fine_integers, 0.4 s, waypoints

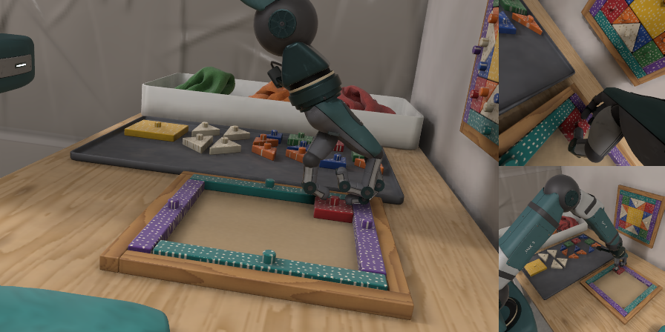R 656 -36 811, -10 -11 -99, 99 8 -11, 10, tips 17 29 107, 18 65 108, 6 43 74. Base. Camera 586 -661 1033, -7 96 -28, 99 10 9
65589,-3641,81084,-21144,-23081,2373,1001,1707,2901,10675,1779,6497,10804,649,4307,7397,0,0,0

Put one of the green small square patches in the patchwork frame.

68531,1821,84063,-20862,-23032,1701,1061,1709,2864,10658,1734,6536,10742,650,4311,7415,-15,0,-2
